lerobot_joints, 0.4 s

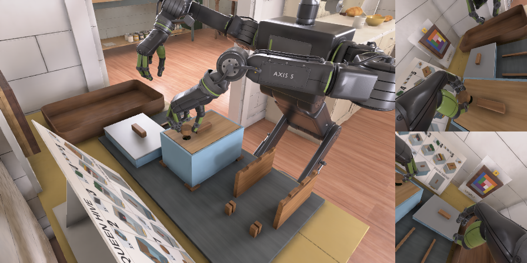R joints 126 57 -108 111 82 -72 55, 497 -244 229, 0 0 -100, 100 0 0, 25, tips 15 27 125, 24 66 126, 6 67 125, -10 40 66, -21 39 59. L joints 101 26 -93 85 92 -54 11, 559 2 168, 3 -3 -100, -64 77 -4, 26, tips 15 -27 124, 24 -68 125, 6 -67 125, -10 -43 56, -22 -42 51. Torso joints 329. Base. Camera 909 446 549, -54 -62 -57, -75 66 0
{"right_j1.pos": 126.2, "right_j2.pos": 57.1, "right_j3.pos": -108.5, "right_j4.pos": 111.1, "right_j5.pos": 82.4, "right_j6.pos": -72.2, "right_j7.pos": 55.4, "right_grip.pos": 26, "right_thumb_x.pos": 15.1, "right_thumb_y.pos": 26.7, "right_thumb_z.pos": 124.6, "right_index_x.pos": 23.9, "right_index_y.pos": 66.4, "right_index_z.pos": 125.7, "right_middle_x.pos": 5.9, "right_middle_y.pos": 67.0, "right_middle_z.pos": 125.5, "right_ring_x.pos": -9.8, "right_ring_y.pos": 40.1, "right_ring_z.pos": 65.9, "right_little_x.pos": -21.5, "right_little_y.pos": 39.0, "right_little_z.pos": 59.4, "left_j1.pos": 100.7, "left_j2.pos": 25.8, "left_j3.pos": -92.5, "left_j4.pos": 85.0, "left_j5.pos": 92.3, "left_j6.pos": -54.1, "left_j7.pos": 11.2, "left_grip.pos": 27, "left_thumb_x.pos": 15.0, "left_thumb_y.pos": -26.8, "left_thumb_z.pos": 124.0, "left_index_x.pos": 23.9, "left_index_y.pos": -67.6, "left_index_z.pos": 125.1, "left_middle_x.pos": 6.3, "left_middle_y.pos": -67.4, "left_middle_z.pos": 124.6, "left_ring_x.pos": -9.8, "left_ring_y.pos": -43.4, "left_ring_z.pos": 55.7, "left_little_x.pos": -22.0, "left_little_y.pos": -41.9, "left_little_z.pos": 51.0, "t1.pos": 329.4, "forward.pos": 0.0, "left.pos": 0.0, "turn_left.pos": 0.0}

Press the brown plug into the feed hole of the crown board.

{"right_j1.pos": 126.2, "right_j2.pos": 57.2, "right_j3.pos": -108.5, "right_j4.pos": 111.2, "right_j5.pos": 82.3, "right_j6.pos": -72.2, "right_j7.pos": 55.5, "right_grip.pos": 27, "right_thumb_x.pos": 15.0, "right_thumb_y.pos": 26.2, "right_thumb_z.pos": 124.6, "right_index_x.pos": 23.9, "right_index_y.pos": 66.3, "right_index_z.pos": 125.7, "right_middle_x.pos": 5.9, "right_middle_y.pos": 67.5, "right_middle_z.pos": 125.5, "right_ring_x.pos": -9.8, "right_ring_y.pos": 40.2, "right_ring_z.pos": 66.0, "right_little_x.pos": -21.3, "right_little_y.pos": 38.9, "right_little_z.pos": 59.4, "left_j1.pos": 100.6, "left_j2.pos": 25.9, "left_j3.pos": -92.5, "left_j4.pos": 85.2, "left_j5.pos": 92.2, "left_j6.pos": -54.1, "left_j7.pos": 11.4, "left_grip.pos": 12, "left_thumb_x.pos": 16.0, "left_thumb_y.pos": -37.7, "left_thumb_z.pos": 121.2, "left_index_x.pos": 23.0, "left_index_y.pos": -61.9, "left_index_z.pos": 124.4, "left_middle_x.pos": 6.3, "left_middle_y.pos": -62.8, "left_middle_z.pos": 123.0, "left_ring_x.pos": -9.9, "left_ring_y.pos": -43.7, "left_ring_z.pos": 55.5, "left_little_x.pos": -21.4, "left_little_y.pos": -41.2, "left_little_z.pos": 51.3, "t1.pos": 329.5, "forward.pos": 0.0, "left.pos": -0.2, "turn_left.pos": 0.0}
